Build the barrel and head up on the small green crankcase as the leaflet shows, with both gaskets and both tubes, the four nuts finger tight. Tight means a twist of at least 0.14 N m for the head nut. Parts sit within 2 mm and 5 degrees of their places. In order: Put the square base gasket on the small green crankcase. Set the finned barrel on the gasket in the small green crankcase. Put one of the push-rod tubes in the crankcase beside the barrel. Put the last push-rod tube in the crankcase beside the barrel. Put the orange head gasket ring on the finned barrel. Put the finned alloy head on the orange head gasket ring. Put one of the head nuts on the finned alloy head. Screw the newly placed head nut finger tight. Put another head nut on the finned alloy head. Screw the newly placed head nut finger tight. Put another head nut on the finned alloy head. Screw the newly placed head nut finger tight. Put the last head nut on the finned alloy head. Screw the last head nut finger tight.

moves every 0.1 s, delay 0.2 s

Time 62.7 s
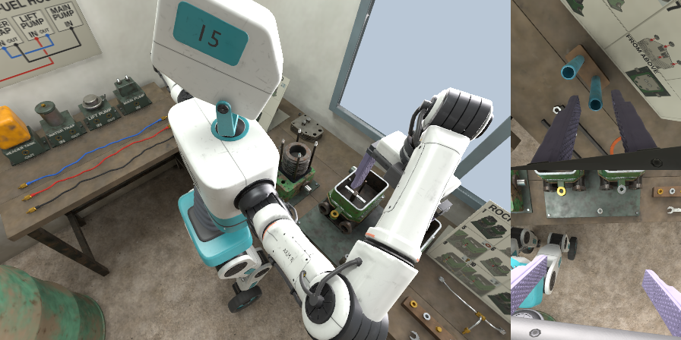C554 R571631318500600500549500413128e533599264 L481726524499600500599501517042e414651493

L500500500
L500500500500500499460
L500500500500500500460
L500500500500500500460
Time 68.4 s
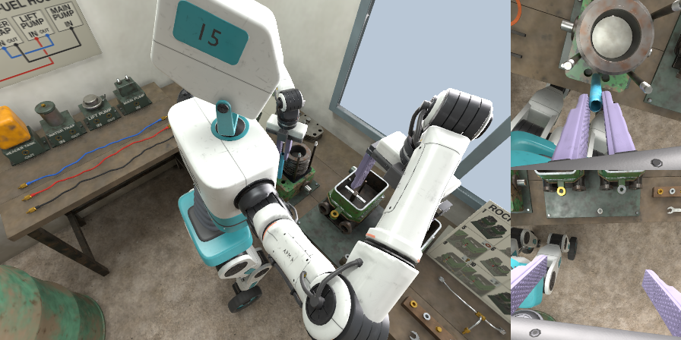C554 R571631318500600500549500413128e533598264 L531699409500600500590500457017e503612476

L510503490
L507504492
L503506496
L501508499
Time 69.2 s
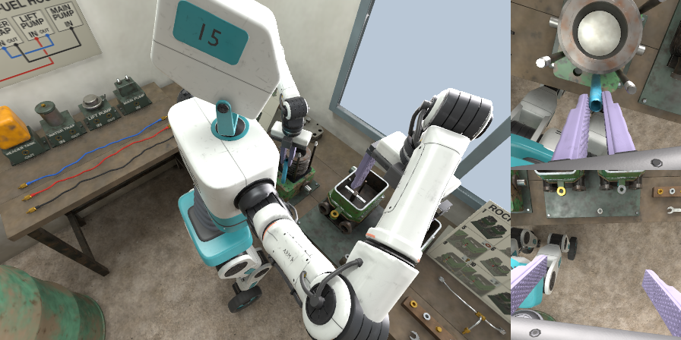C554 R571631318500600500549500413128e533598264 L535704405500600500590500457017e508615472

L499508499
hold
L500500500
hold
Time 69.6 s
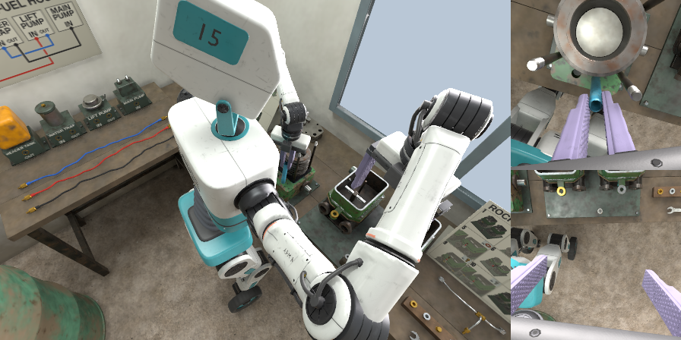C554 R571631318500600500549500413128e533598264 L535708405500600500590500457017e510616471

L500500500500500500515
L500500500500500500513
hold
hold
hold
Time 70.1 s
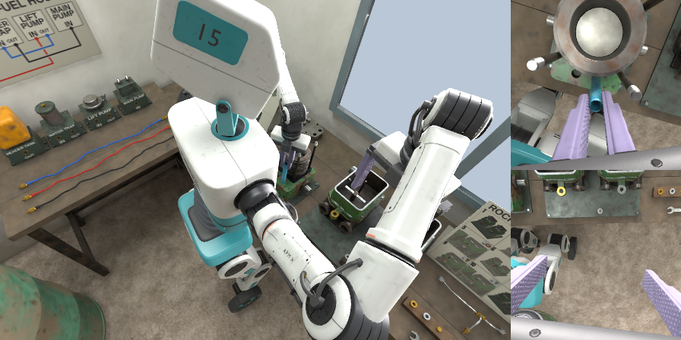C554 R571631318500600500549500413128e533598264 L535708405500600500590500457021e510616471

hold
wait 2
L500488500
L499474502e489486502
L497462508500499500500e481482507
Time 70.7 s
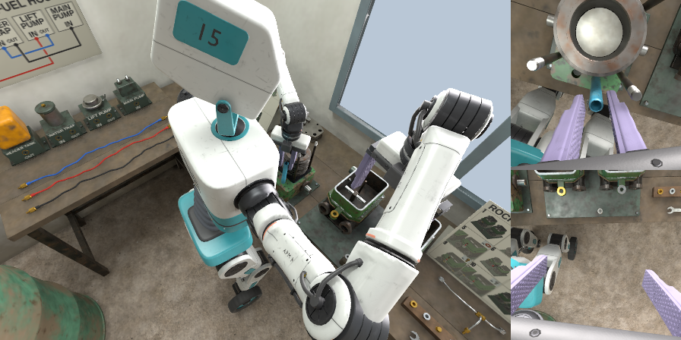C554 R571631318500600500549500413128e533598264 L535707405500600500590500457030e509616472

L493456516500498500500e474483514
L486462528500498500500e465488524
L480473540500498501512e458496531
L477484547500497501500e453505534
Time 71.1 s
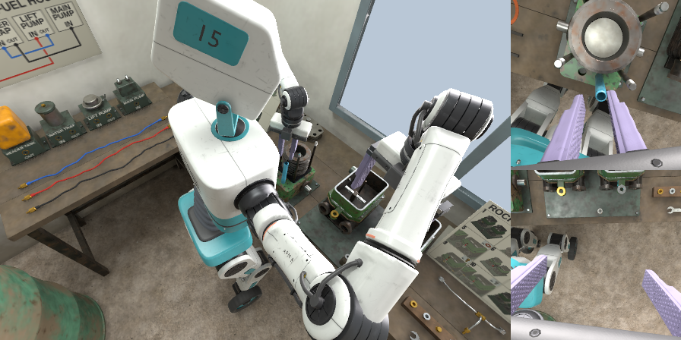C554 R571631318500600500549500413128e533598264 L533690410501600500591499459030e497609478

L476492550500497501500e450512533
L476498551501497501500e449517530
L476502551501497501500e449521526
L476505551501497501500e447524522
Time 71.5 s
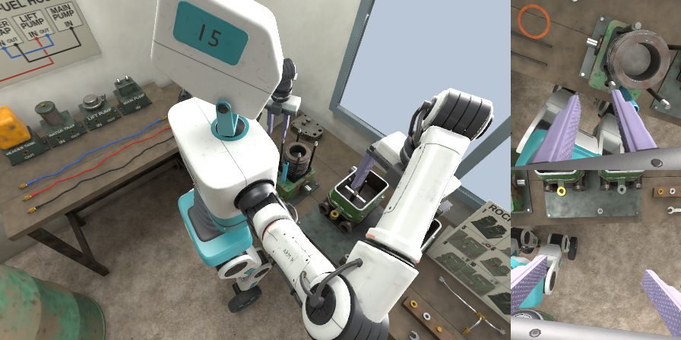C554 R571631318500600500549500413128e533599264 L522684433500600499593499463042e475613493

L475508551501498501500e446527517
L476510551501498500500e447531512
L476511551501497501500e449531507
L476512551501497501500e452530501
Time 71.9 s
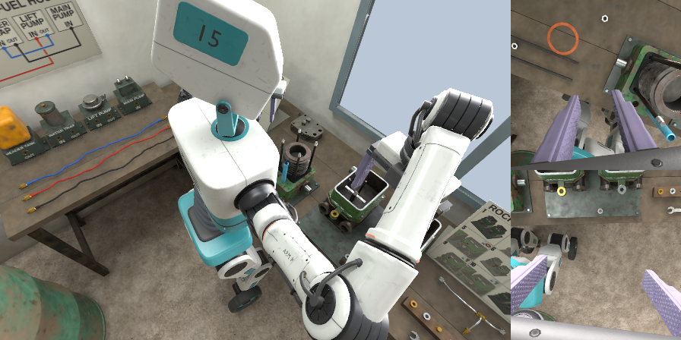C554 R571631318500600500549500413128e533599264 L511687455501600499594499466042e451626501

L476512550501497501500
L476513550501497501500
L476514550502497501500
L476515551502497501500
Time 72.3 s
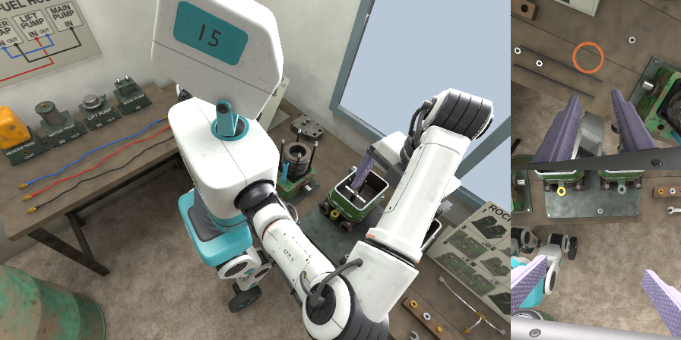C554 R571631318500600500549500413128e533599264 L501691476500600498596499471042e431639500

L476515551501497501500
L476516550
L477516550501498500500
L477517550502497500500
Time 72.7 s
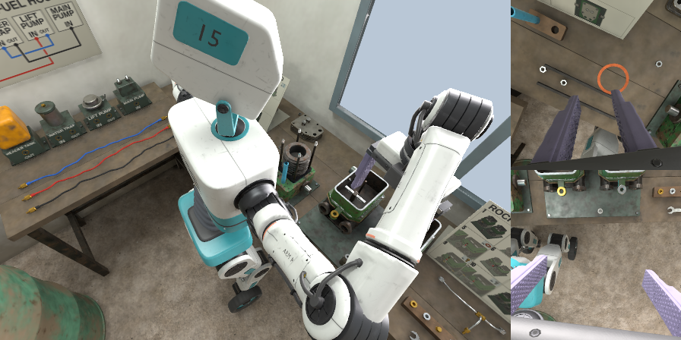C554 R571631318500600500549500413128e533599264 L492697495500600499597499474042e418648495

L476519550502497501500e489509492
L477521549501497501500e493508495
L478522547501497501500e496505497
L480523541502497501500
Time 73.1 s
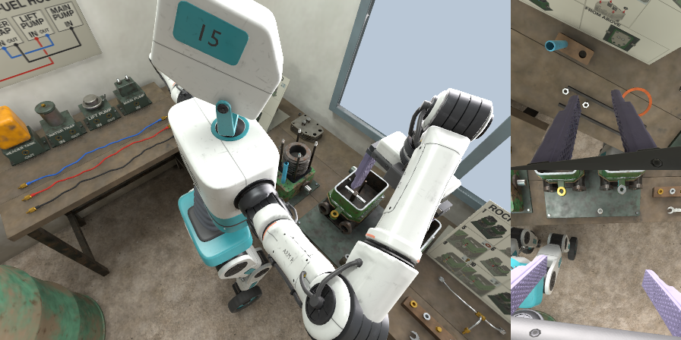C554 R571631318500600500549500413128e533599264 L482704516500600499597499478042e413652492

L484523534
L489521523501499500500
L495517513501499500500
L498510505
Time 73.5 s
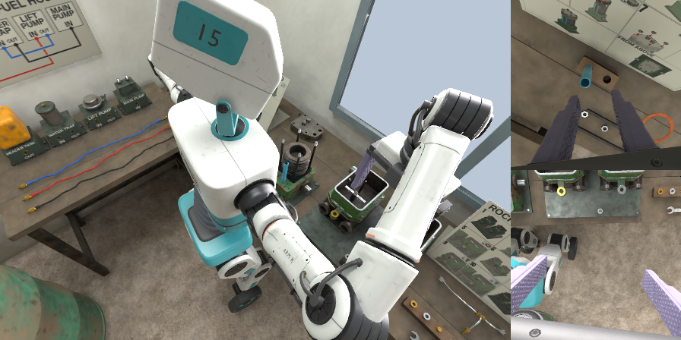C554 R571631318500600500549500413128e533599264 L474715533500600499598499481042e412652491

hold
hold
hold
L499509500
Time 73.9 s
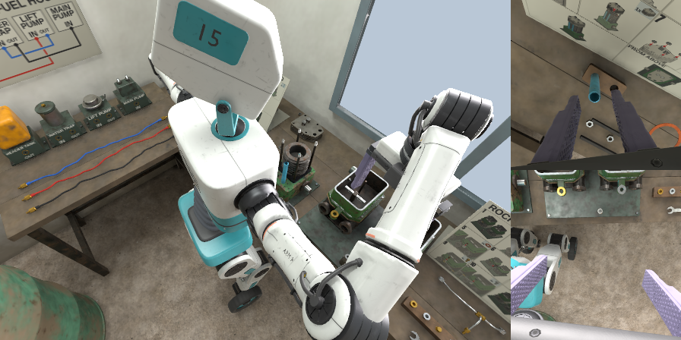C554 R571631318500600500549500413128e533599264 L474717534500600500598500482042e412652491

L498518499
L498522499
L499519499
L500512500
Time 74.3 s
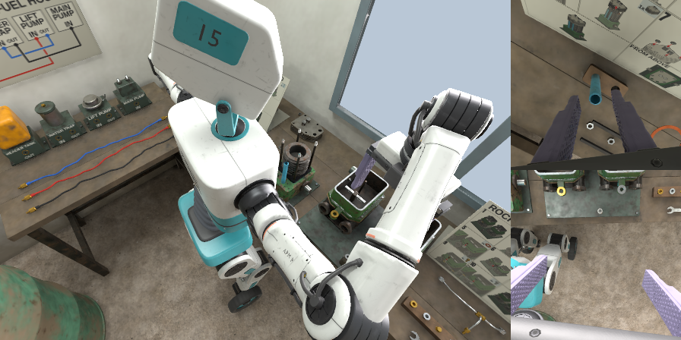C554 R571631318500600500549500413128e533598264 L473722534500600500598500482042e412652491

hold
hold
hold
L500500500500500500460
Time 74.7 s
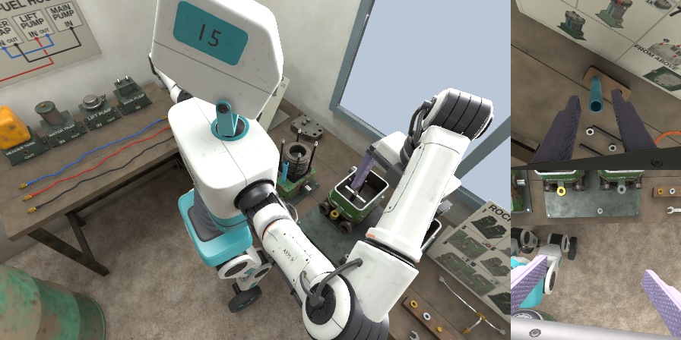C554 R571631318500600500549500413128e533598264 L473727534500600500598500482042e412652491

L500500500500500500460
L500500500500500500460
hold
L500500500500500500468
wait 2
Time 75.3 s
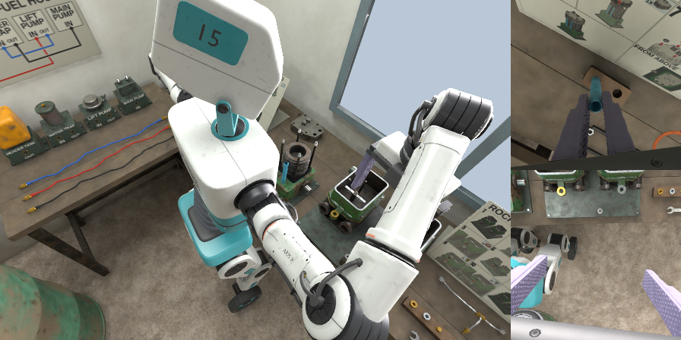C554 R571631318500600500549500413128e533598264 L473727534500600500598500482017e412652491

hold
L500488500
L500475499
L502464496
L505459491500501500500
L511463477500502500500e503503501
